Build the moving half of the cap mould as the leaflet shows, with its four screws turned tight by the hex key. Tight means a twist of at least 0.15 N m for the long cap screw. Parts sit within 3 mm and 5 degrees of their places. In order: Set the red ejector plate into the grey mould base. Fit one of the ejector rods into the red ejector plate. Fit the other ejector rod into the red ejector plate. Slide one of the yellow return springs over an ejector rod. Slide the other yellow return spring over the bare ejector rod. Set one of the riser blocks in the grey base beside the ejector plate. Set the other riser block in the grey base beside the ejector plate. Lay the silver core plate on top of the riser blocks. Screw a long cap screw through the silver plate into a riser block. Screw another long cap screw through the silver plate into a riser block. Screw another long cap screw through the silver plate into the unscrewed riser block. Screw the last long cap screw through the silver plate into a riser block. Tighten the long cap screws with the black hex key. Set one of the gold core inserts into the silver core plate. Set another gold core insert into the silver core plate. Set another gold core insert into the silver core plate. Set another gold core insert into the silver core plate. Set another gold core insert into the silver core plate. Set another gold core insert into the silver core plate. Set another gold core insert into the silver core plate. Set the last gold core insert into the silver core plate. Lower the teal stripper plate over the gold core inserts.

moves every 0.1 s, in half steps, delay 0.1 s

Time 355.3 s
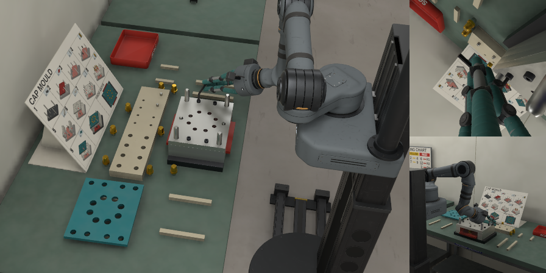C544 R512796618425550543545586477012e567701590

hold
hold
hold
R507498504497500500500
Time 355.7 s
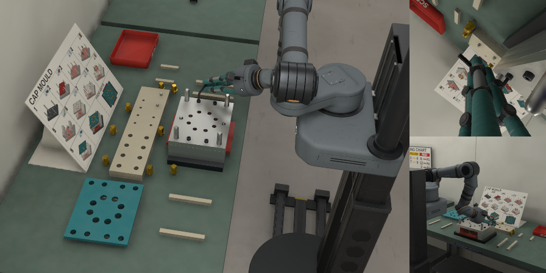C544 R512796617425550543544587477012e568702596

R504498504497494500500
R503498506497490503500
R500498506499488501500
R500496506500488500500
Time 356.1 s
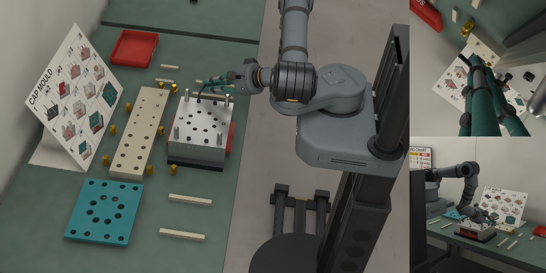C544 R512796618423550538545586478012e570701598

R500496506500490500500
hold
hold
R503496503
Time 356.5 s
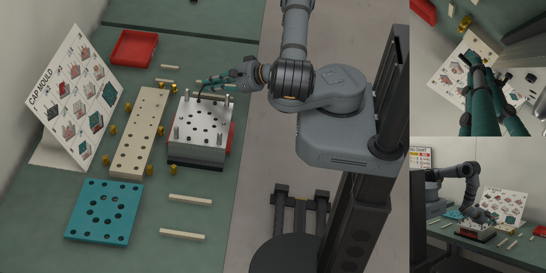C544 R511796618421551534547586480012e570701599

R503492503
R502490504
R502488504
R500490500
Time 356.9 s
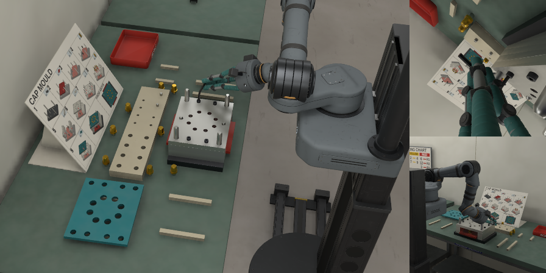C544 R512795619421551534547586480012e570699599

R499494499501498501500
R499496499
hold
hold
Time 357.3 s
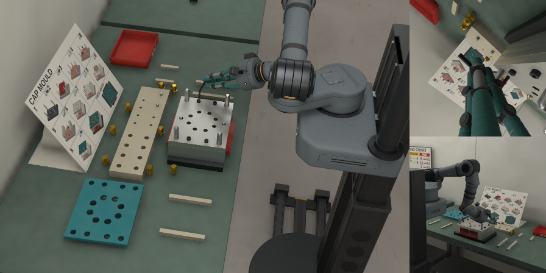C544 R511793619420550534546587481012e571698598

hold
R499488499
R497476497500498500500
R491478483500486500500
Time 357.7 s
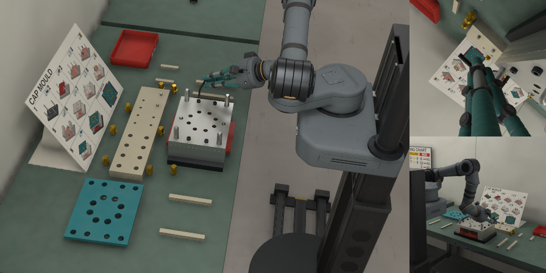C544 R511791618420550534547586481012e570696597

R483486468500476500500
R477496457500468500500
R473498450500462500500
R472500449501460501500
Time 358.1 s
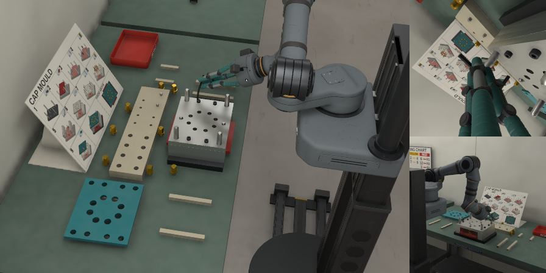C544 R507789610415550515550586492012e569694599

R472500449501460501500
R473500447500460500500
R476500447500460500500
R476500447500460500500
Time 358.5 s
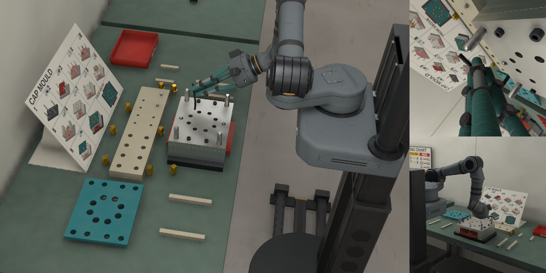C544 R501789599414550490550586508012e563694601

R474500448500460500500
R473500447500460500500
R474500448501462501500
R476500447501462501500
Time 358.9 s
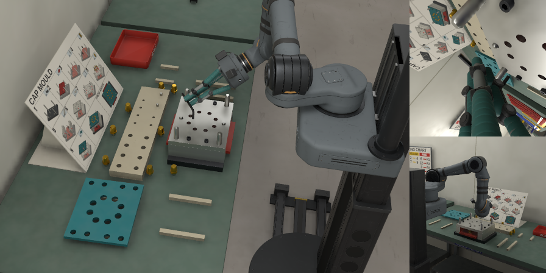C544 R495789588421550465545586523012e554695603

R476500447500460500500
R476500447500460500500
R476500450501462501500
R479502453501466501500
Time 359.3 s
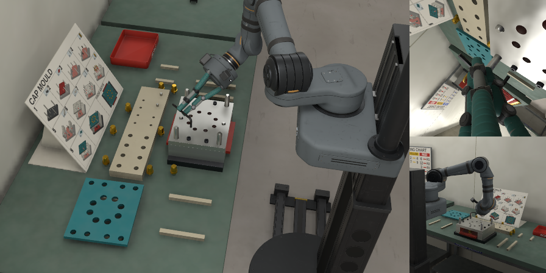C544 R490789577435551444536586535012e542696602

R482504458500470500500
R489514473499480501500
R494522489
R499516499
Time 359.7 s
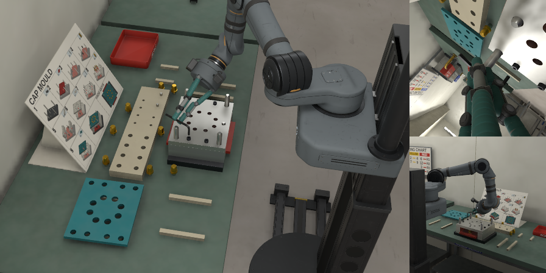C544 R487792571444550434529587540012e534700602

R500504500501500499500
hold
R500500500
hold
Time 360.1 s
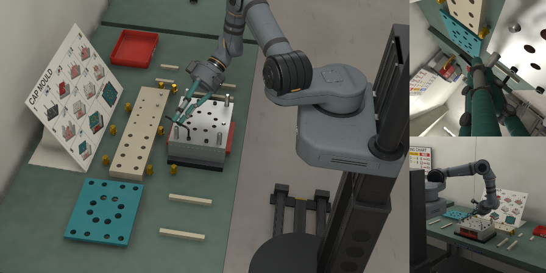C544 R487793570444551434530586541012e534700602

hold
hold
R499500501
hold
hold
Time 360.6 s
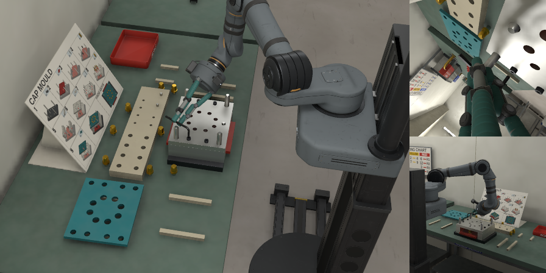C544 R487793571444550434530586541012e534700602

hold
R501504501500498500500
R502510504
R500512503500498500500
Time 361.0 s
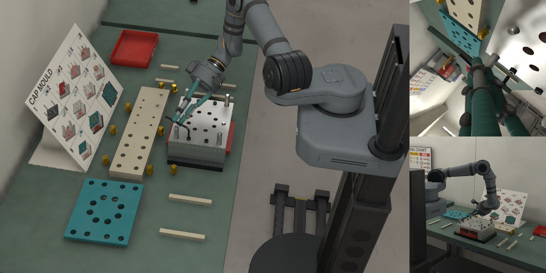C544 R487794571445550434530586541012e534701603

R501512501
R500510500
R500508500
hold
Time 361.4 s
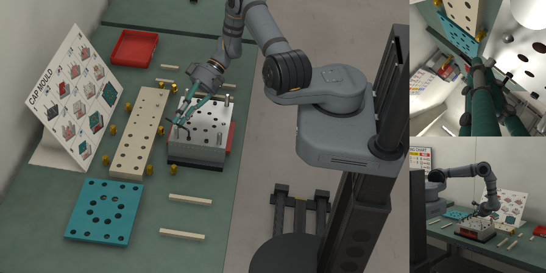C544 R487796572445550433529586541012e533703604

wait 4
R500500497
hold
hold
R503500500500504500500
R504498501500510500500
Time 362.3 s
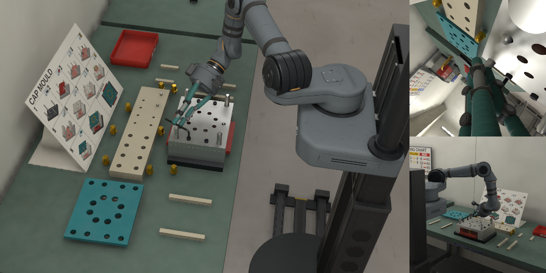C544 R487796571445551434529586541012e534703603

R506498503500514500500
R507498504500518500500
R507498504499518499500
R507500504499518499500
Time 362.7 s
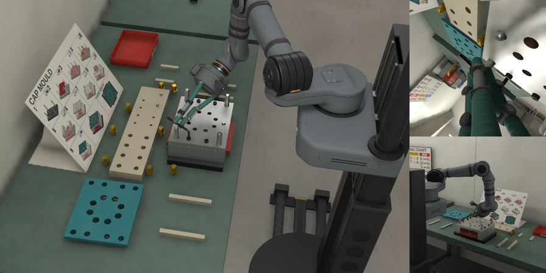C544 R488796572437551441534586538012e539701602

R509500505499520499500
R510498507499522499500
R510498507497520500500
R510498507497520500500
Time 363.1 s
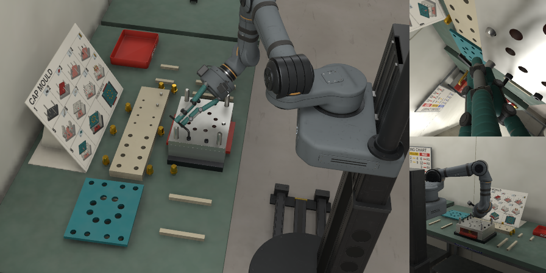C544 R490796573429551451539586533012e544701601

R511500505499522499500
R511498505499522499500
R511498505499520499500
R513498507497520500500
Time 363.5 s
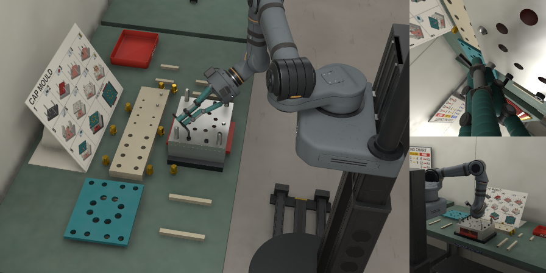C544 R491796574423551462543586527012e549700598

R513498507497522500500
R514498505497522500500
R513498507499518499500
R511498505497514497500
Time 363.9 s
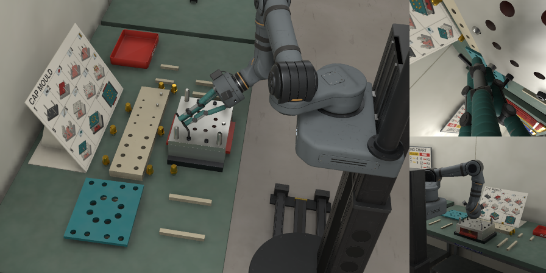C544 R493796574418551474546586521012e553700596

hold
hold
hold
R506498503497498500500
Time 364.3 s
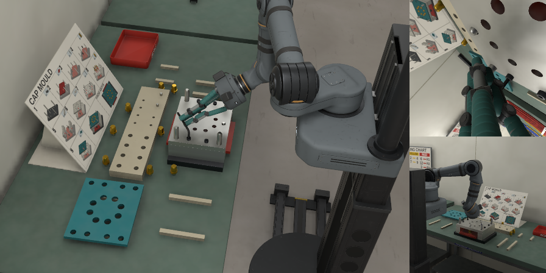C544 R493796574417551476548586519012e554700596

R503498503497494500500
R501498501497490500500
R499498501499488499500
R497498500499486499500
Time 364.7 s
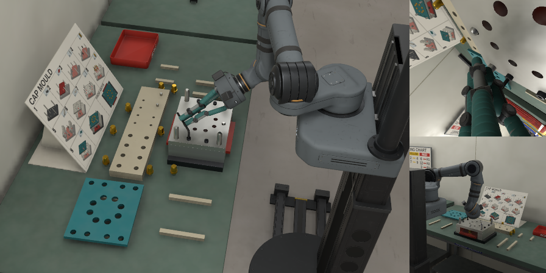C544 R493796574418551472546586521012e552700597

R497498500500488500500
R500498500
hold
R503496500
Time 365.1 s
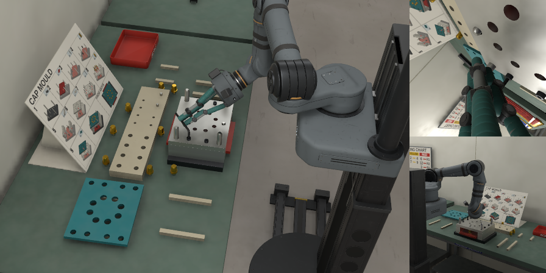C544 R492796574420551467545586523012e551700598

R501494501
R501490501
R501488501
R501490499
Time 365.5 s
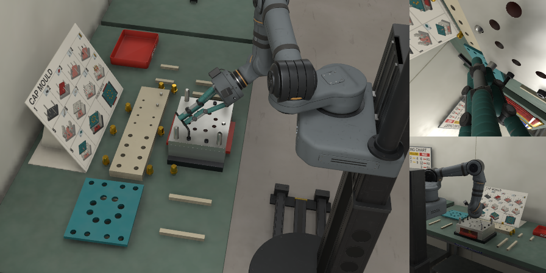C544 R492794575421551467545586523012e551698598

R500494500
hold
hold
hold
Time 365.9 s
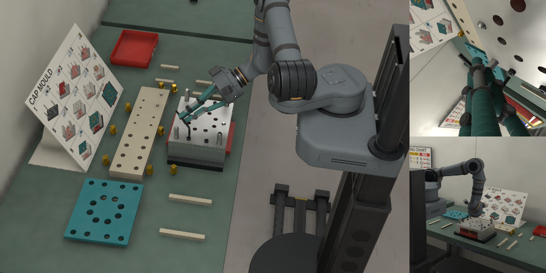C544 R493793575421551466545586523012e551698597

R503492497500496500500
R508486494500492500500
R520490491500480500500
R531496485500470500500
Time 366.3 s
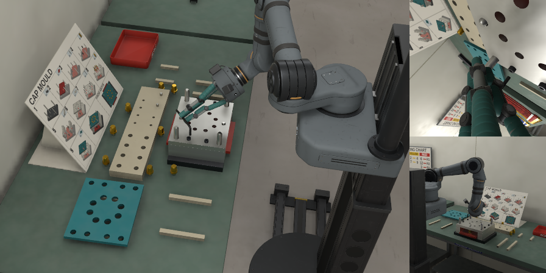C544 R494791574422551463544586526012e551696598

R536500485501466501500
R535502483501466501500
R525506488500476500500
R515508492500486500500
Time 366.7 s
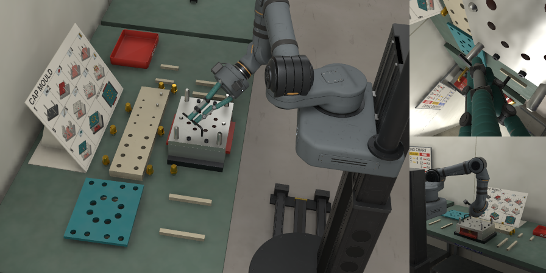C544 R501791570433551446536586536012e551697603

R507506496
hold
hold
R499506501
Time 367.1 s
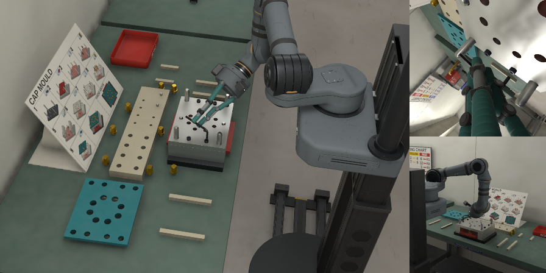C544 R502793570435551444534586537012e551697604

R499510504
R500510503
R500510500
R500508500
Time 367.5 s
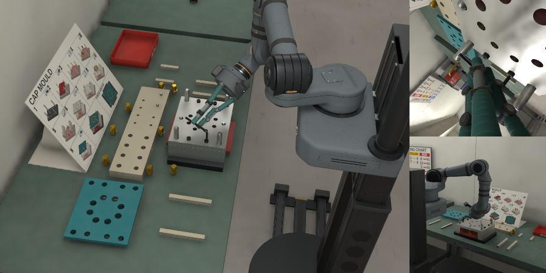C544 R502795570435550444534586537012e551700605

R500506500
hold
hold
hold
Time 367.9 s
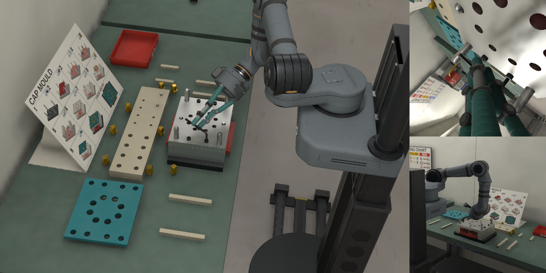C544 R502796570435550444534586537012e551700605

R503500503500504500500
R504500504499508499500
R507498504500514500500
R509498505500518500500
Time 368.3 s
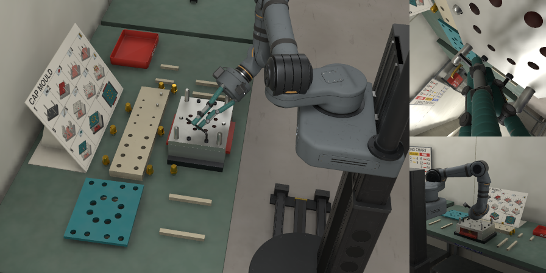C544 R503796571431550448537586535012e554700604

R509498505500518500500
R509500505499518499500
R510500507499520499500
R512500508499520499500
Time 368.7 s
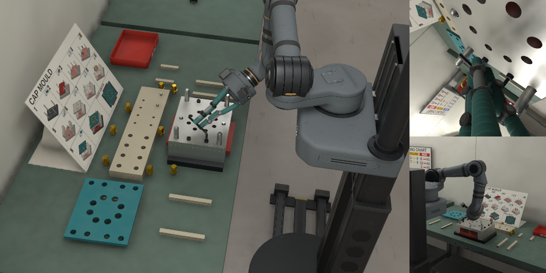C544 R504795571425551458541586529012e560700602

R513500507500520500500
R513500507500520500500
R513500507499520499500
R513500507499520499500
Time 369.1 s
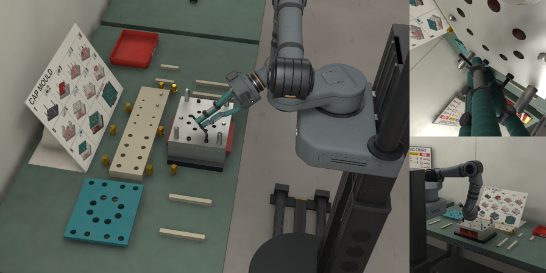C544 R506796572419550469545586523012e566700600

R513498507499520499500
R516498507500522500500
R516498507500522500500
R513498507497516500500
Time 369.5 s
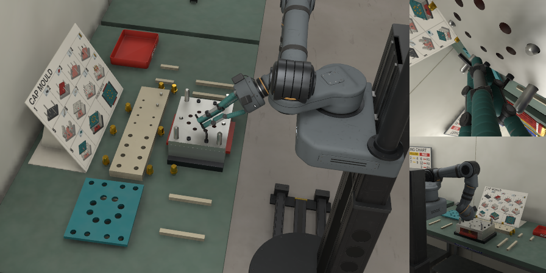C544 R508795572416550482548586517012e572701597

hold
hold
R507498504
hold
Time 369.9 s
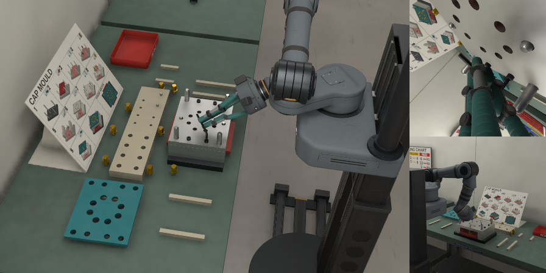C544 R508796572415550483548586515012e573702597

hold
R504498504499498499500
R504498504499494499500
R500498503499490499500
R499498501500486500500
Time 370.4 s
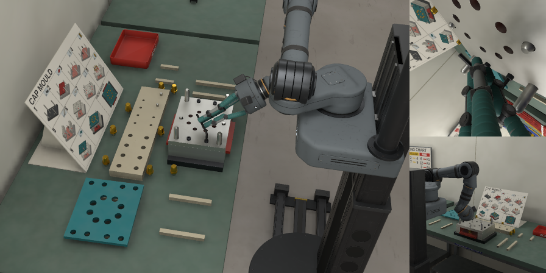C544 R508796572416551480548586517012e571701598

R499498501500486500500
R499498501500490500500
R499500501500494500500
hold
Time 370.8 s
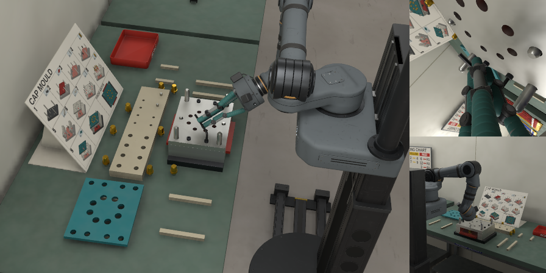C544 R507795572418550473546586520012e569701599

R501496501
R501494501
R501490501
R501490501
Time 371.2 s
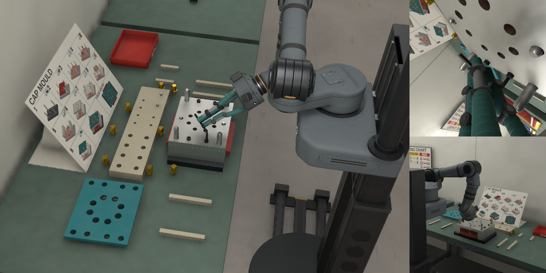C544 R507794572418550473546586520012e569699599

R500490500
R499494499
R499496499
hold
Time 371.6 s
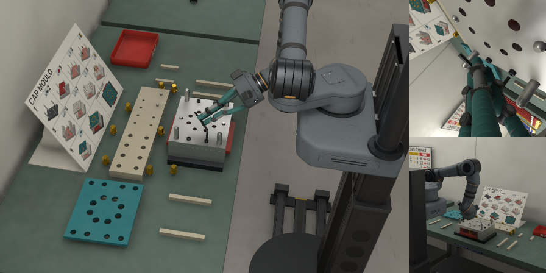C544 R507793572418550473546586521012e568698599

hold
hold
R500494506500498500500
R501488517500492500500
R498490542500482500500
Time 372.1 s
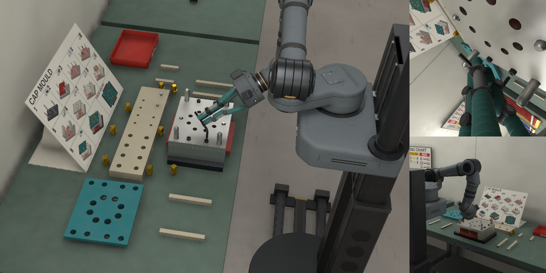C544 R507792573418550472546586521012e567696599

R498496567501472501500
R500500582501466501500
R500502588500462503500
R500502591501462501500
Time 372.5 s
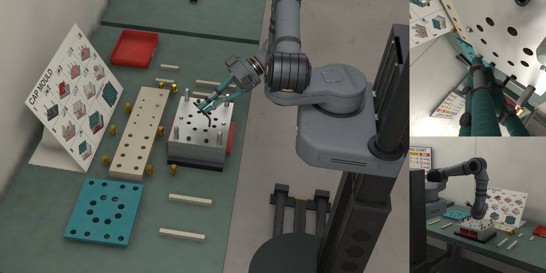C544 R507791588426550455540586531012e560698611

R500500591501462501500
R500500585501466501500
R499502576501470501500
R500506552501480501500
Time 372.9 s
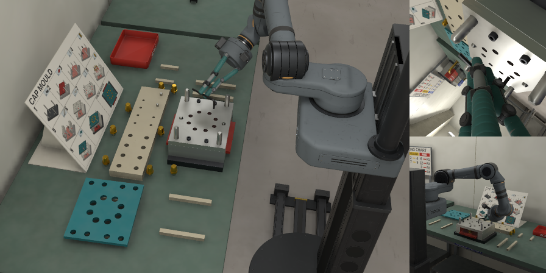C544 R508791607442550436529586541012e552706625

R499510527501490501500
R497506509501496501500
R499502501
hold
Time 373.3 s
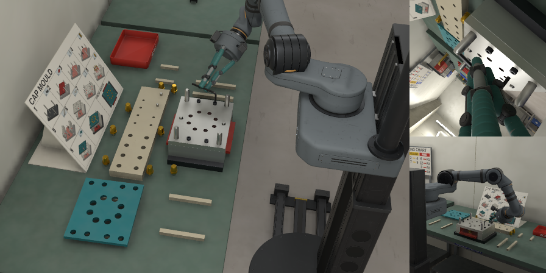C544 R508792613447550432525586544012e551709628

hold
R499504501
R497510503500498500500
R497514503
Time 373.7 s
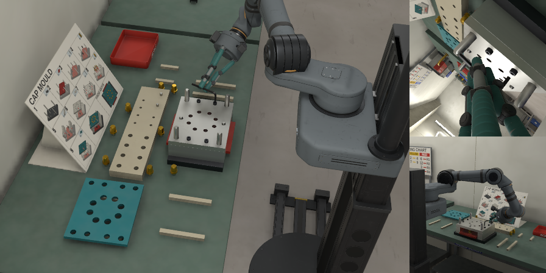C544 R507793613447550432525586544012e550710628

R500514503
R501510501501500501500
R501508501
hold
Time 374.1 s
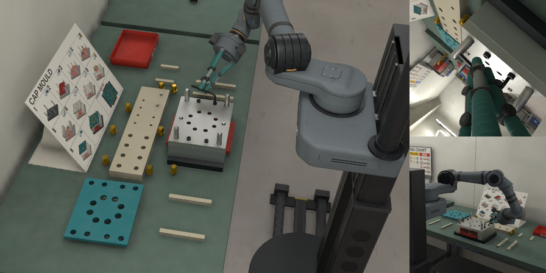C544 R507795614447549431525587543012e550712629

hold
R500502500
R501498499
R501500501
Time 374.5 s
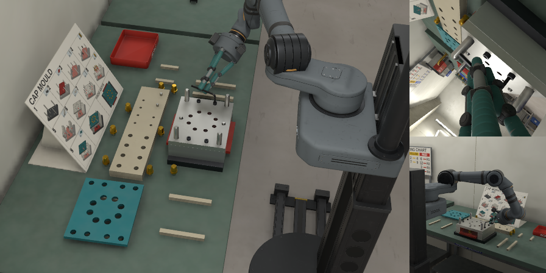C544 R507795613447550431525586544012e550712629

R501504501
R501506501
R501508501
hold
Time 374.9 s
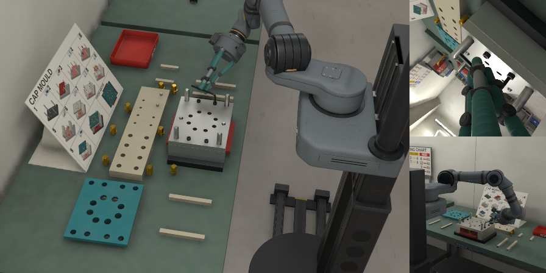C544 R507795614447550431525587543012e551712629

hold
hold
hold
R501500501501504499500
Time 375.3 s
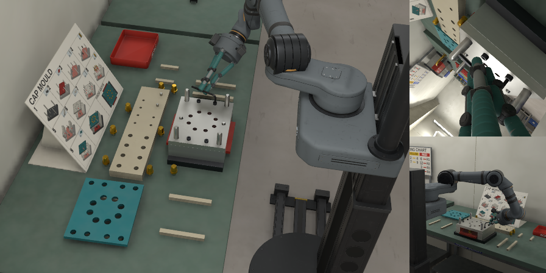C544 R508796614447550431524586545012e551712629

R503500503500510500500
R506498505500514500500
R506498508500518500500
R506498508499520499500
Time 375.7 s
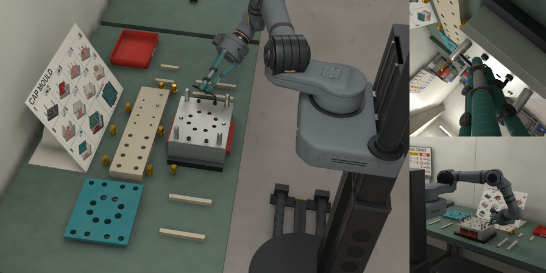C544 R508796614442551436528586543012e553711628

R507498507499518499500
R507498507499518499500
R509500508500520500500
R509498508500522500500
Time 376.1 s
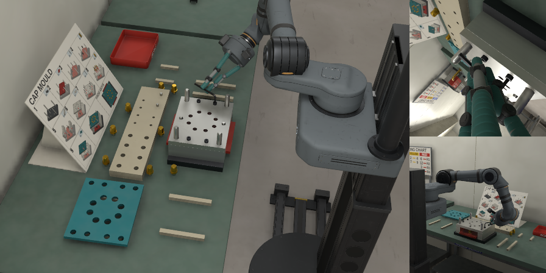C544 R510796615433551447535586538012e559708625

R509498508499522499500
R509500508497520500500
R509498508497520500500
R512498508499522499500
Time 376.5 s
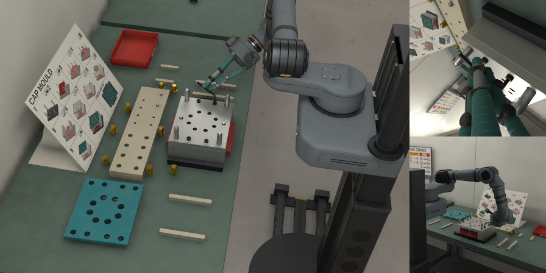C544 R511796616425550457540586532012e564706623

R512498508500522500500
R512498508499522501500
R512498508497520500500
R512498508499518499500
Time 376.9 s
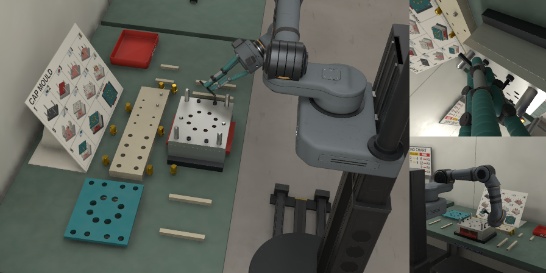C544 R513796617420550468544586526012e569705619

R512498508499514499500
R510498507497510500500
hold
hold
